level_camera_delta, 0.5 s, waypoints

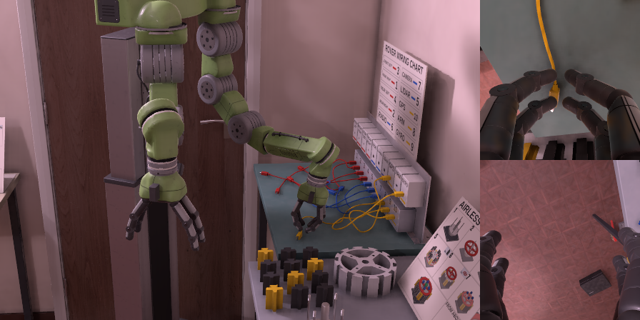R -153 621 1141, 0 100 0, 96 0 -29, 126, tips 18 -74 147, 18 74 147, -18 74 147, -18 -74 147. L 212 884 1697, -16 99 4, 94 17 -28, 7, tips 19 12 147, 18 -11 146, -18 -11 146, -18 11 146. Base. Camera 918, 0 37 93, 100 -1 0

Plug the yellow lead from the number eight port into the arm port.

R500500500 L505508498512511533504t500502500i500497501m500497500r500502501 B500500500
